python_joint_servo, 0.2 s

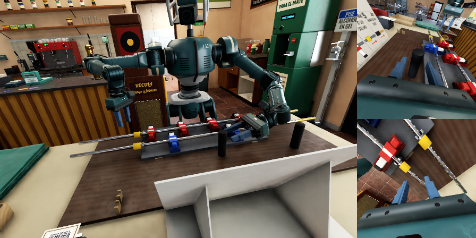R joints 103 84 -106 116 -91 86 -26, 368 -400 135, 1 -1 -100, 84 -54 1, 41. L joints 58 27 -68 62 -40 57 -90, 555 12 102, 0 -96 -26, -100 0 0, 50. Torso joints 380. Base. Camera 1056 -256 438, -90 13 -43, 18 98 -7
right.servo_j([1.804, 1.473, -1.858, 2.017, -1.583, 1.509, -0.461])
right.gripper.move(0.041)
left.servo_j([1.010, 0.472, -1.195, 1.086, -0.707, 1.001, -1.575])
left.gripper.move(0.050)
torso.move(0.380)
base.move(0.000, 0.000, 0.000)

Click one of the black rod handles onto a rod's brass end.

left.servo_j([1.008, 0.471, -1.194, 1.083, -0.706, 1.004, -1.578])
base.move(0.000, 0.000, -0.001)
